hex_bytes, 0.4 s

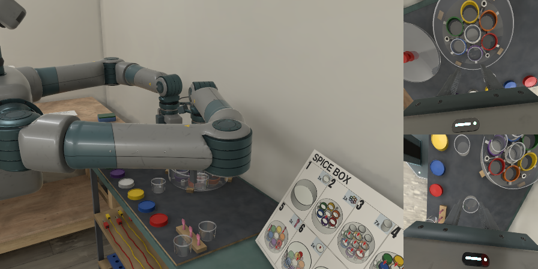R 9 527 1034, 0 100 0, 80 1 60, 46. L -100 549 1222, 0 100 1, 40 0 -92, 62. Base. Camera 646, 1 35 94, 100 -2 0

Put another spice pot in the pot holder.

AF9BB77D27FC7FE603B89539902806800800800842800800800
